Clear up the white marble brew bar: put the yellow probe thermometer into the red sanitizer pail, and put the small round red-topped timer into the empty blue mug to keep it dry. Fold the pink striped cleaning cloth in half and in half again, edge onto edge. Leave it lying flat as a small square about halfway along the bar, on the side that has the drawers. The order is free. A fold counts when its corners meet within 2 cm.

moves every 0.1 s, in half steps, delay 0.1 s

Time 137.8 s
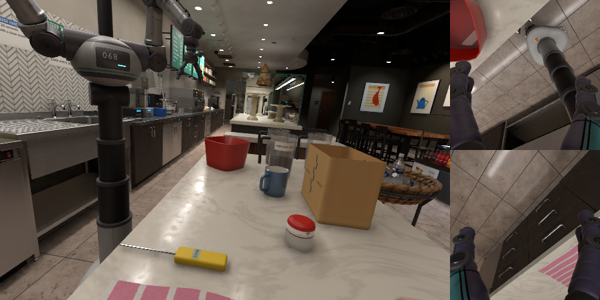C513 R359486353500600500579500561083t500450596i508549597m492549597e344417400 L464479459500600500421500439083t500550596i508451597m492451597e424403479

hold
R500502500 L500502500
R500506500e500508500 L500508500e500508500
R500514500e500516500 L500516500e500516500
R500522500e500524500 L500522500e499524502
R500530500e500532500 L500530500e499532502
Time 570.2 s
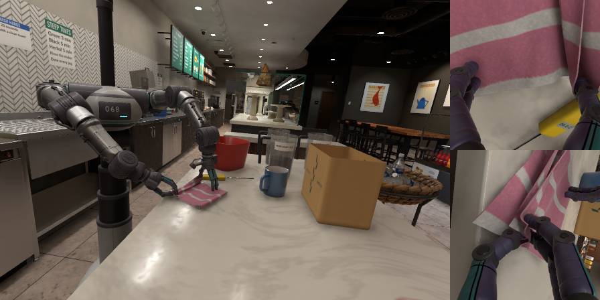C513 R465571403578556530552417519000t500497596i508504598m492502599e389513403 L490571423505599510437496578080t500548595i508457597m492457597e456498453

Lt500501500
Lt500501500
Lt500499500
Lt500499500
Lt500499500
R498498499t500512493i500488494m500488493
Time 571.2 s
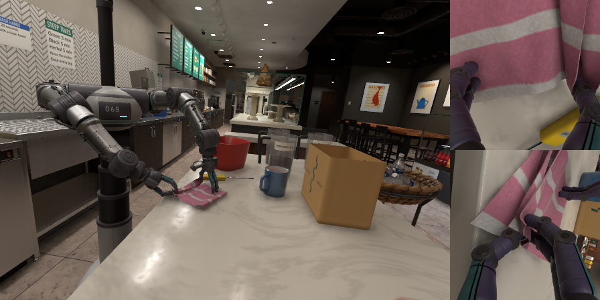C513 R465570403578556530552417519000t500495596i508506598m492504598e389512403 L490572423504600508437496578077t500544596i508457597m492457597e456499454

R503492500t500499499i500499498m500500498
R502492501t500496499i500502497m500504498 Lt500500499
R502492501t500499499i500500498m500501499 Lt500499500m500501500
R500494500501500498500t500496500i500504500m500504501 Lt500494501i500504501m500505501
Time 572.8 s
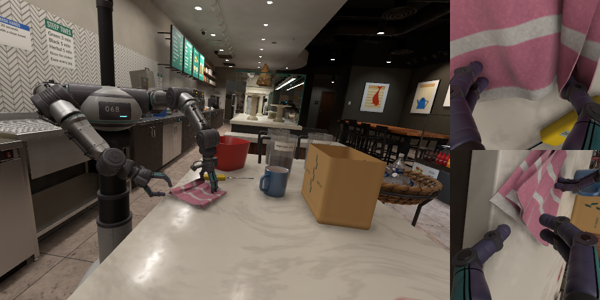C513 R459568400580552530549415518026t500481596i508518597m492518597e383509397 L490572423504600508438497578065t500538597i508460597m492463598e456499454

hold
L500498500499500502500
R502498501 L500494500496500502500t500501500i500501500m500499500
R505488504500504500500 L500490500493500502500t500503500i500499500m500496500
R510476507500506500500 L502488501491500506500t500503499m500496499
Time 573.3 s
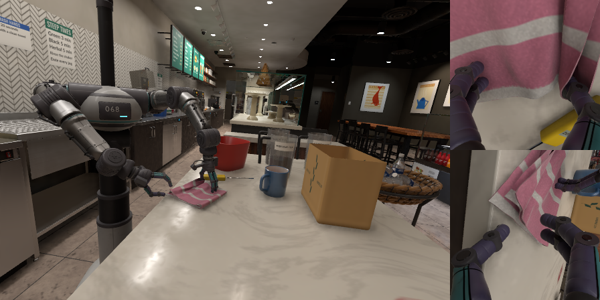C513 R459567400580553530549415518026t500481596i508518597m492518597e383508397 L490571423503600505438498578066t500539597i508461597m492462598e457497454

R517468510500510500500 L502486501490500507500t500506499i500495499m500493499
R525468516500512500500 L503486502487500508500t500502499i500498499m500498499
R534476525500516500500 L505484504480498510500t500504500i500496500m500495500
R541486532500518500500 L502484504475498514500t500500501i500499500m500499500
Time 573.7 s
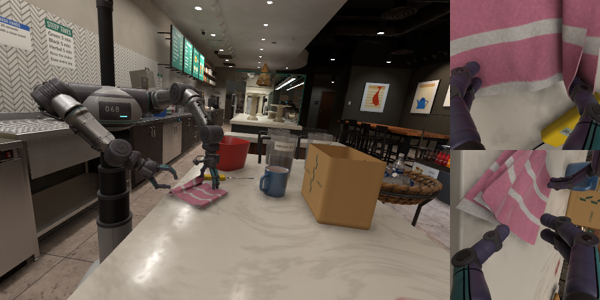C513 R463561403582553524551415514026t500481596i508518597m492518597e384505397 L490568423498600497437501578074t500543596i508458596m492458597e459495457

R546494536500518500500 L504484505473498517500t500503500i500496500m500496500
R550498537500518500500 L505484504471498519500t500501500i500499500m500501500
R550498537500518500500 L505482504470496518500t500504500i500496500m500497500
R548498535500518500500 L504482505471496516500t500501500i500499500m500499500
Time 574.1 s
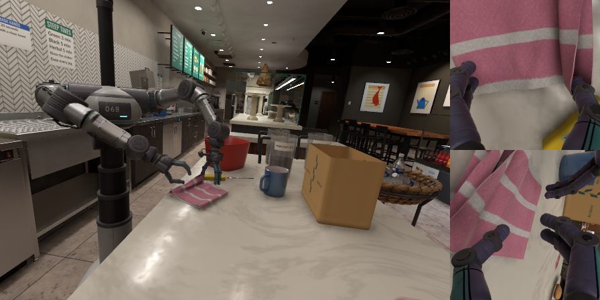C513 R473560410584553513552415507026t500481596i508518597m492518597e387511401 L491565423487596476435510576079t500545596i508455597m492455597e465491465

R542500533500518500500 L504486505476498512500t500504500i500497500m500496500
R538502530498516499500e524534542 L503490502483498510500i500498500m500497500
R529508521498510499500e525526540 L502494501490500507500
R521514515500504500500e520514537
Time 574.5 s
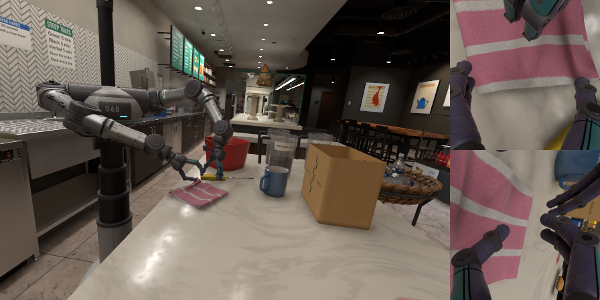C513 R482561417585553502553415501026t500481596i508518597m492518597e393518409 L492562424479590461433516572083t500550596i508451596m492451597e470491474

R515520511
R511524508
R510526507
R507522508
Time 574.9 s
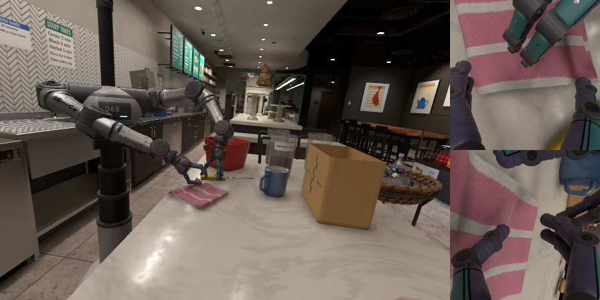C513 R485566419585553502553415501026t500481596i508518597m492518597e397522419 L492562424478589460433516573083t500550596i508451596m492451597e470492474

R509514509e504526532
R503512502e498534523
R497512498e495524511
Re498508503
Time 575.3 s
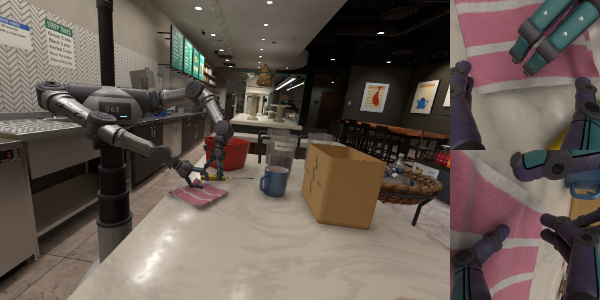C513 R486569420585553502553415500025t500481596i508518597m492518597e397527424 L492562424478589460433516573083t500550596i508451596m492451597e470491474

hold
hold
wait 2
R500492497507506500500t500498501 L501502496504500501500
R496482492516510499500 L503506490506502502500
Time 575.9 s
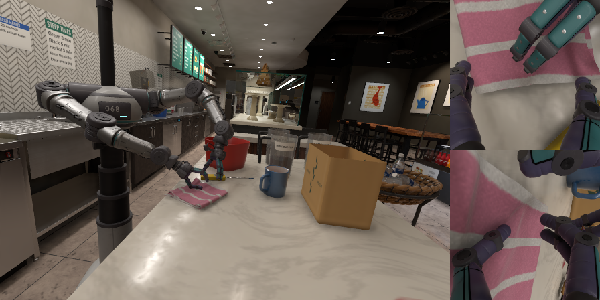C513 R486569420585553501553415501025t500482596i508518597m492518597e397527424 L492562424478589460433516573083t500550596i508451596m492451597e470491474

R489476485523514499500t500499500 L503510485510504503500
R484474478527516500500 L503512482512506504500
R479482467527514500500 L504512481512506504500
R475492457526512502500 L503514482512504504500
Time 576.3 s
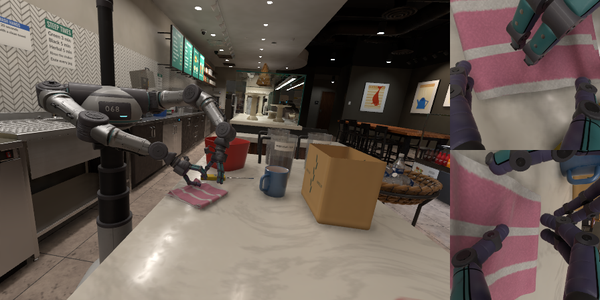C513 R484565417585553501552417483026t500481596i508518597m492518597e394526416 L492564421476591467435510575083t500550596i508451596m492451597e469497469

R472498450524510500500 L503516485509504501500
R469502448524508500500 L501518488504502501500
R471504449524508500500 L500520493
R475504457522508501500 L501520496
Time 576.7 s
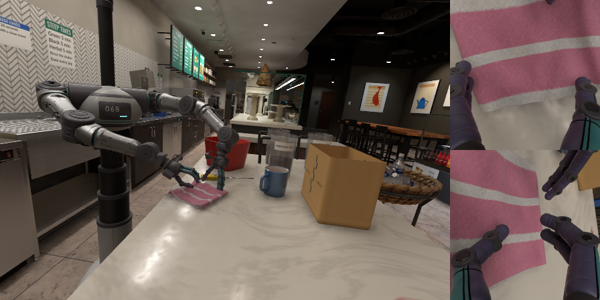C513 R478564405585553505551423461026t500481596i508518597m492518597e387526406 L493568418473593474437503577083t500550596i508451596m492451597e466510463

R478512472513504499500 L500518497
R483518485 L500514497
R489520495 L498508499
R493514500
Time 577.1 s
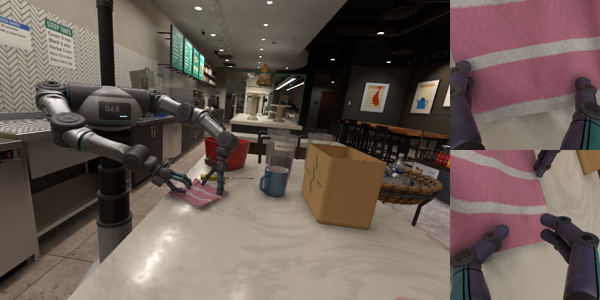C513 R474567400585553507550426454026t500481596i508518597m492518597e385528404 L493572417473593474436503577083t500550596i508451596m492451597e464515463

R492508504
R489504505
R488500503
R485500507
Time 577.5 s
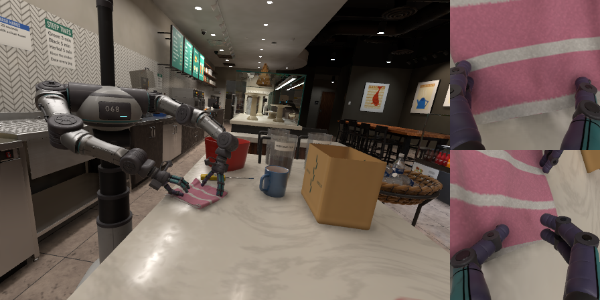C513 R472569400585553507550426454026t500481596i508518597m492518597e383529403 L493572417473593474436503577083t500550596i508451596m492451597e464515463

R482500507e485488479
R482500507e484488481 L500500500
R481500509e483498485
R482500507
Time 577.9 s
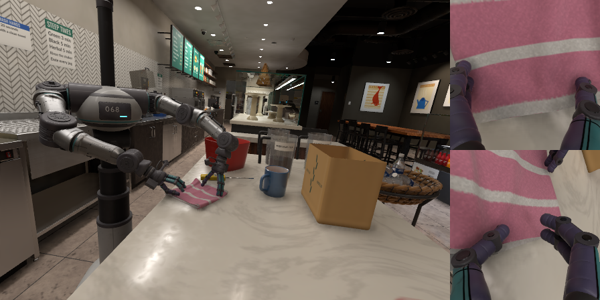C513 R468569402585553507550426454026t500481596i508518597m492518597e379528399 L493572417473593474436503577083t500550596i508451596m492451597e464516463

R482500507
R484500505
R485500507
R485500507
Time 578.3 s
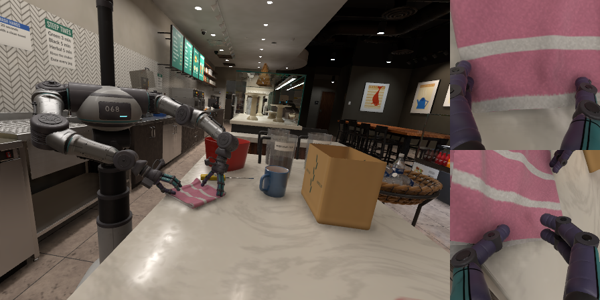C513 R465569403585553507550426454025t500481596i508518597m492518597e375530397 L493572417473593474436503577083t500550596i508451596m492451597e464516463

R485500504
R486500502
R488500503t500499501
R486500505
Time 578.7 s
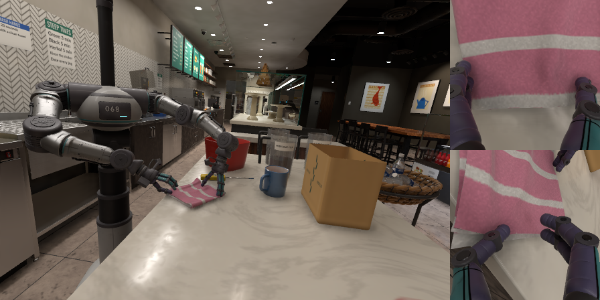C513 R462569404585552507550426454025t500482596i508518597m492518597e372531396 L493572417473593474436503577083t500550596i508451596m492451597e464516463

R484500505
R482500504
R480498503
R480496500
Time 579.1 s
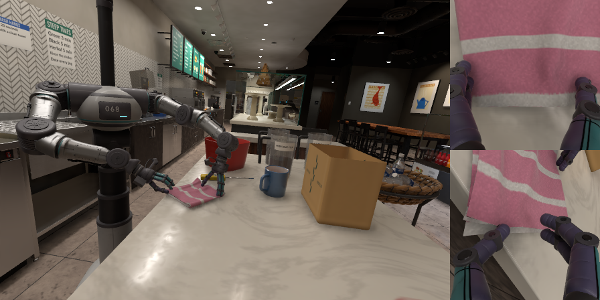C513 R459569405585553507550426454026t500481597i508518597m492518597e368533395 L493572417473593474436503577083t500550596i508451596m492451597e464516463

R479492495t500500499
R478490489
R481488489
R484488491
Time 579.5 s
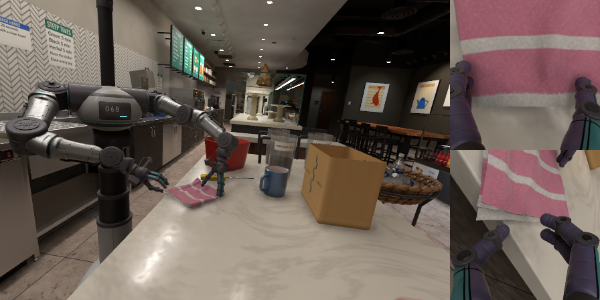C513 R454567403585553507550426454026t500481596i508518597m492518597e364532392 L493572417473593474436503577083t500550596i508451596m492451597e464516463

R489494495
hold
R500498500
hold
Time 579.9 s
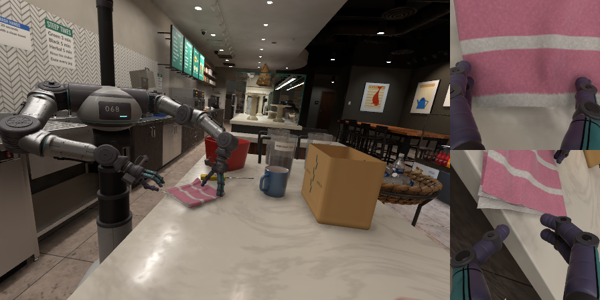C513 R452566402585553507550426454026t500481596i508518597m492518597e362531391 L493572417473593474436503577083t500550596i508451596m492451597e464516463

hold
hold
R500484500 L500484500
R500466500 L502466501
R500456500 L500446503
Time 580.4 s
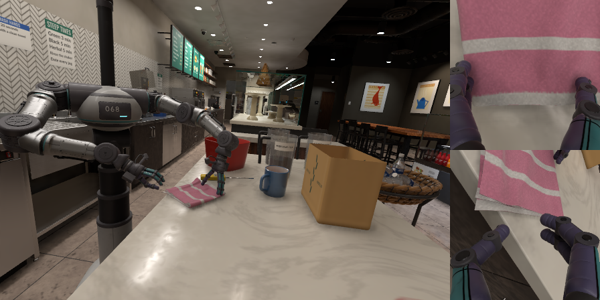C513 R453563402585553507550426454026t500481596i508518597m492518597e362529391 L493569417473593474436503577083t500550596i508451596m492451597e465511463

R502456504502502501500t500499500i500501500m500501500e498486493 L499434504
R505458506507512500500 L502430514499498494500
R509462509512522497500t500498500i500502500m500502500 L503430522497492488500
R513464512516528495500t500498500i500502500m500502500 L504428535493486480500
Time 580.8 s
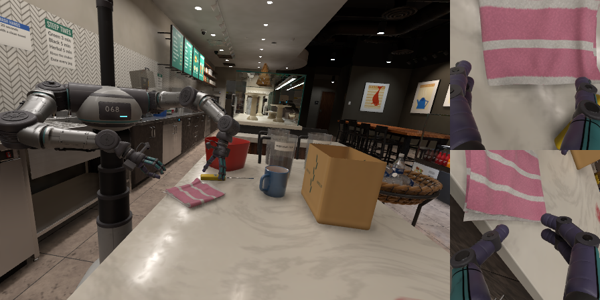C513 R453555402585552504547428449027t500480596i508519597m492519597e362528390 L494556419476593473436506576083t500550596i508451596m492451597e467498465

R517466515518530496500i500502500m500502500 L503428547489484475500
R519470519520530497500t500497500i500503500m500503500 L503426554486482472500
R519472519519530494500t500498500i500502500m500502500 L503426557487480471500
R518474516519530494500t500497500i500503500m500503500 L503426557488480472500
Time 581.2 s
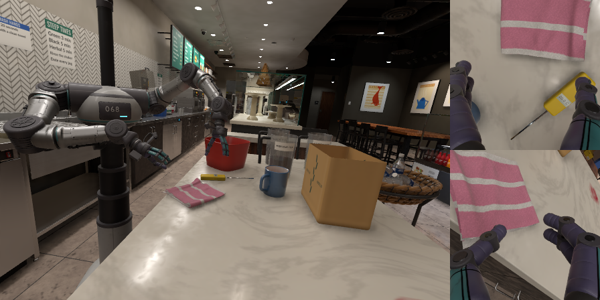C513 R457548406586550493532435431032t500478596i508521597m492521597e366531393 L495541428498593463429525566083t500550596i508451596m492451597e464475477

R518476516518532496500m500502500e530520527 L504424555488482472500
R518478516518532496500t500497500i500504500m500503500 L505424554488482469500
R518478516518530496500t500498500i500502500m500502500 L505424554488480469500
R518478516520530497500t500497500i500504500m500504500 L505424554488480472500
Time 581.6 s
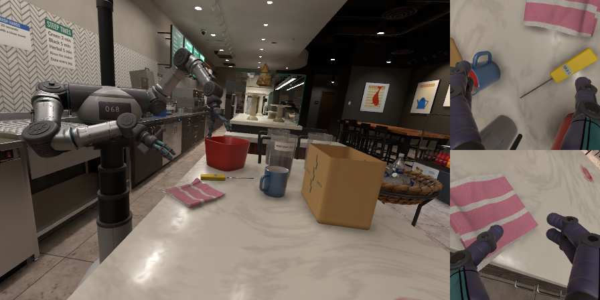C513 R461543409584549478510446416038t500475596i508524597m492524597e375535400 L496523441527586456429549551083t500550596i508451596m492451597e451456492

R517478515518528496500t500498500i500501500m500502500 L504430552490482473500e434460533
R513484512512522497500t500496500i500504500m500504500 L502448541493488480500e434470502
R507490508510514497500 L503466527495490486500e441480472
R506492505507510498500 L503474517495492489500e451488462
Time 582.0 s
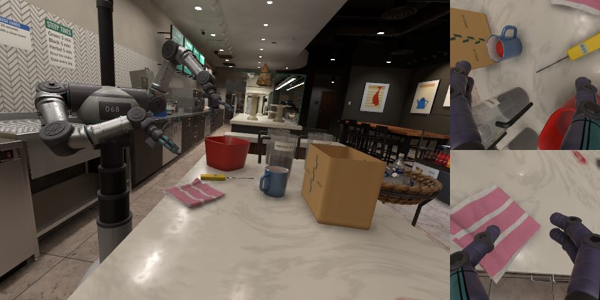C513 R464539412581550470495456411045t500472596i508527597m492527597e380535404 L497511450545578455433562541083t500550596i508451596m492451597e437449494

R506492505506510499500i500501500 L502474514495494489500e456492465
R505492506506510499500 L503474517495494489500e462494470
R505490506507512498500t500499500i500501500m500501500 L503474517495494489500e464496474
R511486508511518498500m500502500 L502468521494492488500e460500473
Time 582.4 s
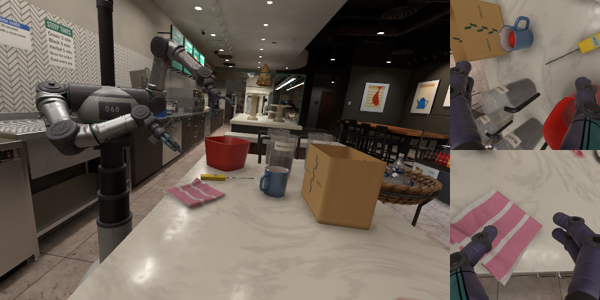C513 R465538413579551466487460409047t500470596i508528597m492528597e383534407 L498506454553572455436568536083t500550596i508451596m492451597e429448487

R516482512517526497500m500501500 L503462527493492485500e456502473
R518478516518528496500t500498500i500503500m500502500 L502472521494494488500e471502482
R518476516518530496500t500499500i500501500m500501500 L500488507e489500492
R518478516518530496500t500497500i500503500m500503500e536468529 Le498500499
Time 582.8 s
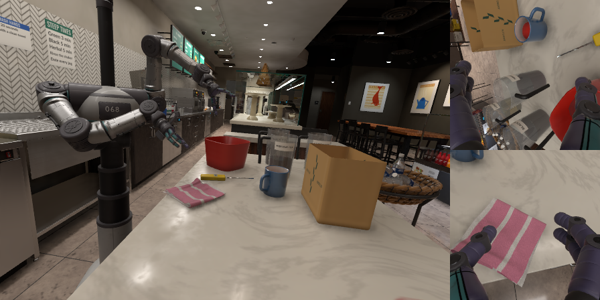C513 R469534415573554458468472409050t500469596i508530597m492530597e390531414 L498500458560566455440574530083t500550596i508451596m492451597e423448483

R518478516518530496500t500499500i500501500m500501500e535458523
R518476516518530496500t500496500i500504500m500504500e533458526
R518476516518530496500t500499500i500501500m500501500e532454528
R517480515517526497500t500496500i500504500m500504500e526446519
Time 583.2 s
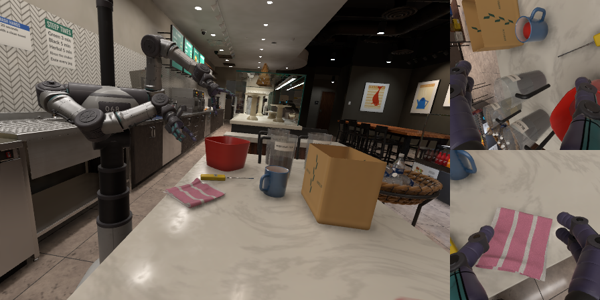C513 R473529419564559450448485416055t500466596i508533597m492533597e397522419 L498500457560566455440574530083t500550596i508451596m492451597e423448483

R512484511514520498500e518438506
R506490505507512498500t500498500e510454500
R502496501i500501500m500501500
hold
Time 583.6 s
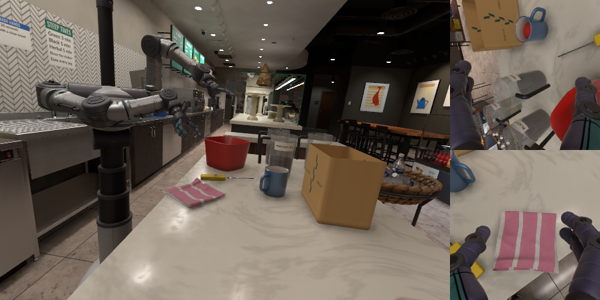C513 R474527420560561448440491421060t500464596i508535597m492535597e400514420 L498500457560566455440574530083t500550596i508451596m492451597e423448483

hold
hold
R500506500e500506500 L500506500e500508500
R500518500e500518500 L500518500e500518500
R500530500e500530500 L500530500e498532499
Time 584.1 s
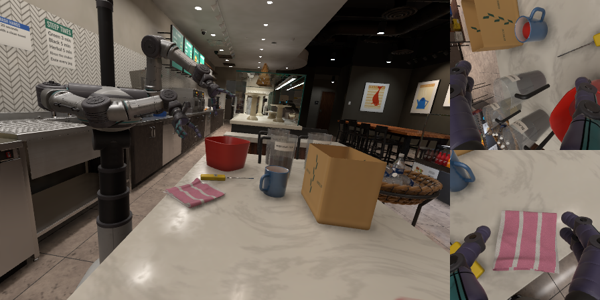C513 R474528420560561448440491421060t500464596i508535597m492535597e400514420 L498501457560566455440574530083t500550596i508451596m492451597e423448483

R500542500e500540500 L499542502e502540501
R498552499e500548500 L499552502e505542506
R498552499e500548500 L500552500e505542506
R500544500e500544500 L500546500e502542501
